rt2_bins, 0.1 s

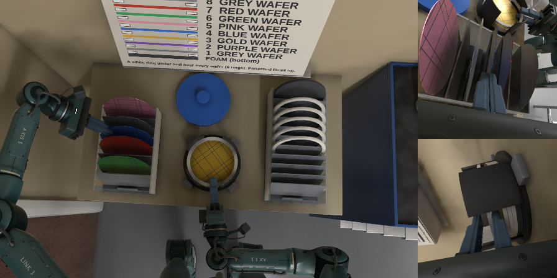R 370 22 892, 98 10 -15, -14 -2 -99, 16. L 493 323 965, -22 -71 -67, -95 1 31, 0. Base. Camera 309 29 1957, 17 1 -98, 6 -100 0

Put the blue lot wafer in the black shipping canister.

0 124 128 129 126 141 128 218 128 129 137 121 123 130 255 128 128 128
